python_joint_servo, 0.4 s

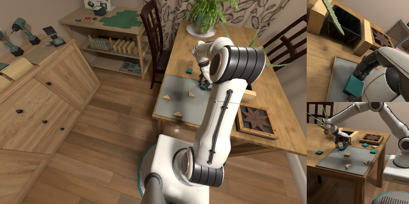R joints -6 35 86 -62 95 101, 635 -68 32, 0 0 -100, -36 -93 0, 54, tips 21 29 176, 34 104 178, 8 104 178, -14 57 94, -30 56 84. Torso joints 377. Base. Camera 8 175 668, 50 14 -85, 27 -96 0
arm.servo_j([-0.105, 0.612, 1.506, -1.077, 1.664, 1.760])
arm.gripper.move(0.054)
arm.move_thumb(0.021, 0.029, 0.176)
arm.move_index(0.034, 0.104, 0.178)
arm.move_middle(0.008, 0.104, 0.178)
arm.move_ring(-0.014, 0.057, 0.094)
arm.move_little(-0.030, 0.056, 0.084)
torso.move(0.377)
base.move(0.000, 0.000, 0.000)

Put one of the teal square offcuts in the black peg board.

arm.gripper.move(0.041)
arm.move_thumb(0.022, 0.035, 0.176)
arm.move_index(0.033, 0.097, 0.178)
arm.move_middle(0.008, 0.095, 0.178)
arm.move_little(-0.029, 0.056, 0.085)
